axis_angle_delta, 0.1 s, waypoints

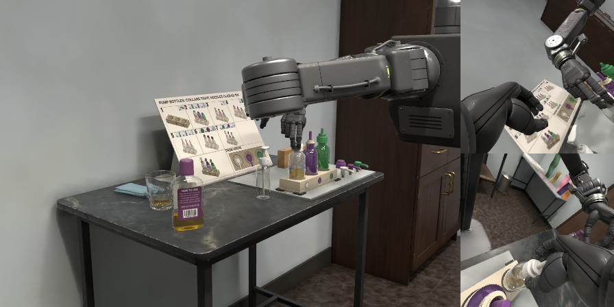R 441 11 144, 0 0 -100, -40 92 0, 30, tips 12 18 104, 20 60 105, 5 61 105, -8 34 55, -18 33 50. L 474 138 222, 48 -43 -77, -57 51 -64, 14, tips 13 -26 105, 17 -53 105, 4 -53 106, -11 -53 102, -23 -55 92. Base. Camera -310 1153 397, 65 -73 -20, -75 -66 -1

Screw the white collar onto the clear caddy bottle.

right position: 0.0 0.0 -0.4; rotation: 0.34 0.15 -0.93 0.4; gripper: 1.1; thumb: 0.2 2.1 -0.6; index: -0.1 -0.9 -0.2; middle: 0.0 -0.9 -0.3; ring: 0.0 0.0 -0.1; little: 0.0 0.0 0.0
left position: 0.0 0.0 0.0; gripper: 1.4; thumb: 0.0 0.0 0.0; index: 0.0 0.0 0.0; middle: 0.0 0.0 0.0; little: 0.0 0.0 0.0
base: 0.0 0.0 0.0
